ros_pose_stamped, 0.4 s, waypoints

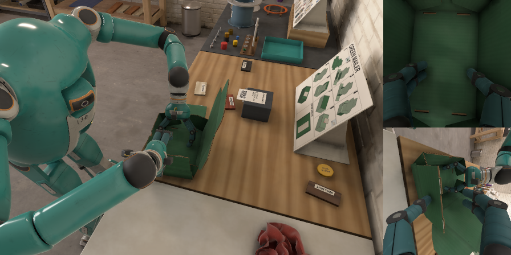R 458 -130 150, -2 79 -62, -2 62 79, 60, tips 0 -40 146, 12 38 147, -12 38 146. L 452 28 22, 6 -44 -90, -100 -3 -5, 77, tips 0 47 145, 12 -46 147, -12 -49 147. Base. Camera 631 -620 742, -14 71 -70, 98 20 1
right_pose: {position: {x: 0.4579, y: -0.1303, z: 0.1503}, orientation: {x: 0.016, y: -0.899, z: -0.438, w: 0.006}}
right_gripper: {position: 0.0604}
right_thumb: {thumb_x: 0.0000, thumb_y: -0.0398, thumb_z: 0.1456}
right_index: {index_x: 0.0115, index_y: 0.0376, index_z: 0.1465}
right_middle: {middle_x: -0.0115, middle_y: 0.0379, middle_z: 0.1465}
left_pose: {position: {x: 0.4521, y: 0.0282, z: 0.0223}, orientation: {x: 0.696, y: -0.681, z: 0.180, w: 0.141}}
left_gripper: {position: 0.0772}
left_thumb: {thumb_x: 0.0000, thumb_y: 0.0472, thumb_z: 0.1454}
left_index: {index_x: 0.0115, index_y: -0.0455, index_z: 0.1466}
left_middle: {middle_x: -0.0115, middle_y: -0.0488, middle_z: 0.1467}
base: {forward: 0.0000, left: 0.0000, turn_left: 0.000}

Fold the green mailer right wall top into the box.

right_pose: {position: {x: 0.4617, y: -0.0964, z: 0.1545}, orientation: {x: 0.012, y: -0.898, z: -0.439, w: 0.004}}
right_gripper: {position: 0.0555}
right_thumb: {thumb_x: 0.0000, thumb_y: -0.0372, thumb_z: 0.1460}
right_index: {index_x: 0.0115, index_y: 0.0361, index_z: 0.1465}
right_middle: {middle_x: -0.0115, middle_y: 0.0359, middle_z: 0.1467}
left_pose: {position: {x: 0.4468, y: 0.0287, z: 0.0109}, orientation: {x: 0.700, y: -0.678, z: 0.161, w: 0.158}}
left_gripper: {position: 0.0624}
left_thumb: {thumb_x: 0.0000, thumb_y: 0.0469, thumb_z: 0.1449}
left_index: {index_x: 0.0115, index_y: -0.0463, index_z: 0.1463}
left_middle: {middle_x: -0.0115, middle_y: -0.0312, middle_z: 0.1468}
base: {forward: -0.0001, left: 0.0000, turn_left: 0.000}
